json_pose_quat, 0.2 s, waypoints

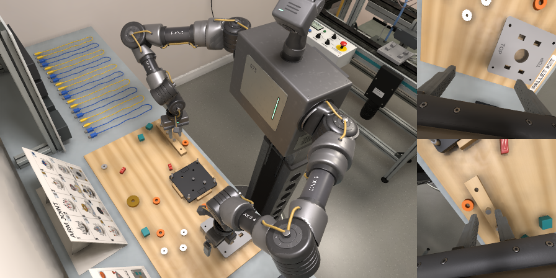R 318 -272 89, -1 0 -100, 99 -14 -1, 31. L 408 260 156, 0 0 -100, -97 -24 0, 110. Base. Camera 715 572 1250, -35 -51 -79, -87 49 7
{"right": {"position": [0.318, -0.272, 0.089], "rotation": [0.002, -0.754, -0.657, 0.001], "gripper": 0.031}, "left": {"position": [0.408, 0.260, 0.156], "rotation": [0.001, 0.787, -0.617, 0.001], "gripper": 0.110}, "base": [0.000, 0.000, 0.000]}

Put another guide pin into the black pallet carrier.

{"right": {"position": [0.318, -0.283, 0.075], "rotation": [0.001, -0.753, -0.658, 0.002], "gripper": 0.034}, "left": {"rotation": [0.001, 0.788, -0.616, 0.003]}, "base": [0.000, 0.000, 0.001]}
